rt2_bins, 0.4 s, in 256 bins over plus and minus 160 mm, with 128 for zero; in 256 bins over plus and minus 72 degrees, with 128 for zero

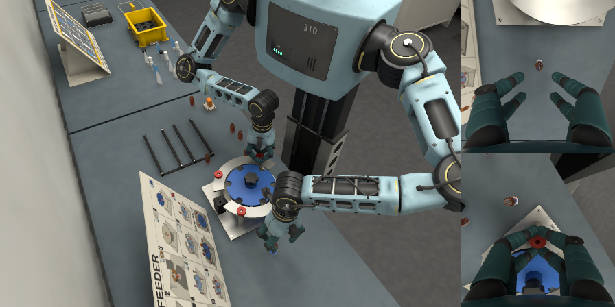R 196 -27 944, 0 0 -100, -53 85 1, 0, tips 19 -6 130, 19 5 130, -19 6 130, -19 -6 130. L 390 209 964, 0 0 -100, -95 31 0, 40, tips 19 28 131, 19 -29 131, -19 -28 131, -19 28 131. Base. Camera 742 396 1753, -46 -47 -76, -70 71 -2

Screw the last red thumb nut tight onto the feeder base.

0 128 128 128 128 128 128 255 128 123 129 128 133 130 128 134 130 128 123 130 128 128 128 128 128 128 163 128 128 128 128 128 128 128 128 128 128 128 128 128 128 128
